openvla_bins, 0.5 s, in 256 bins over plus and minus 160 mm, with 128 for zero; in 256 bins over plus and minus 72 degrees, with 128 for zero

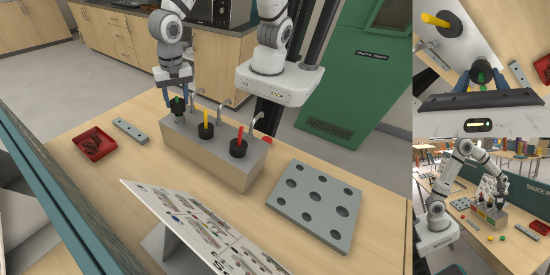R -99 -121 627, 2 71 70, -95 24 -22, 52. Base. Camera 556, -2 -72 -70

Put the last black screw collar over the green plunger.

128 146 145 128 128 128 97 128 128 128
